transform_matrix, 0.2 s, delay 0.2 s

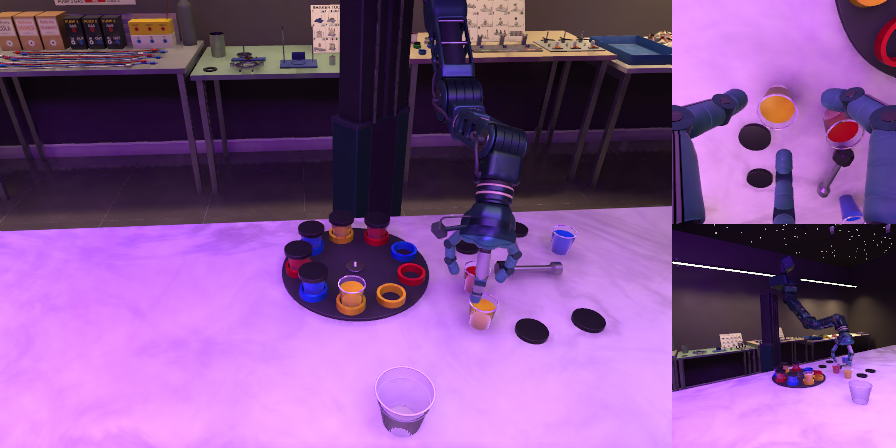R 520 -396 106, -1 -1 -100, -52 86 0, 76, tips 0 -46 152, 40 23 153, -40 23 153. Base. Camera 855 -1058 671, -62 57 -54, 68 73 0
matrix: -0.856 -0.517 -0.007 0.520 -0.517 0.856 -0.006 -0.396 0.010 -0.002 -1.000 0.106; gripper: 0.076; thumb: 0.000 -0.046 0.152; index: 0.040 0.023 0.153; middle: -0.040 0.023 0.153
base: 0.000 0.000 0.000

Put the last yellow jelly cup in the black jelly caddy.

matrix: -0.832 -0.554 0.002 0.536 -0.554 0.832 -0.003 -0.384 0.000 -0.004 -1.000 0.090; index: 0.041 0.023 0.153
